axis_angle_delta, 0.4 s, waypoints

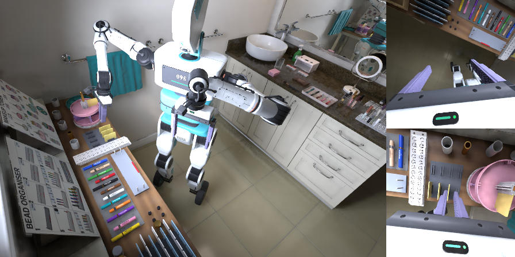R 273 -413 104, 17 -10 -98, -51 -86 0, 20. L 407 168 354, 0 0 -100, 0 -100 0, 128. Base. Camera 970 349 961, -70 -22 -68, -39 92 10

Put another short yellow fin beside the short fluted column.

right position: 0.6 0.8 -2.3; rotation: -0.06 -0.78 0.63 0.2
left position: 0.0 0.0 0.0
base: 0.0 0.0 0.0
